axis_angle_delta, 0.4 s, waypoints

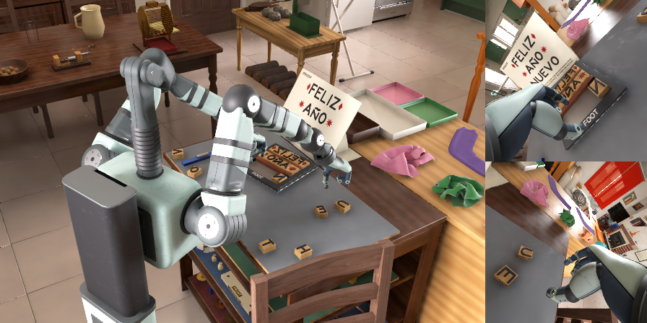R 531 -291 175, 0 0 -100, 75 -67 0, 33, tips 12 8 105, 12 71 105, 6 36 62, -8 34 55. L 580 44 113, 0 -1 -100, -99 17 0, 28, tips 13 -11 104, 13 -67 105, 5 -36 62, -8 -34 55. Base. Camera -661 -837 1108, 66 50 -55, 61 -79 0

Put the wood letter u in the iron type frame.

right position: 5.7 0.6 -6.1; rotation: 0.00 0.00 -1.00 34.7; gripper: 3.5; thumb: 0.0 -0.1 0.0; index: 0.0 0.1 0.0; middle: 0.0 0.0 -0.1; ring: 0.0 0.0 0.0
left position: -5.8 10.0 6.8; rotation: 0.25 0.09 -0.96 1.9; gripper: 2.7; thumb: 0.0 0.0 0.0; index: 0.0 0.0 0.0; middle: 0.0 0.0 0.0; ring: 0.0 0.0 0.0
base: 0.0 0.0 0.0
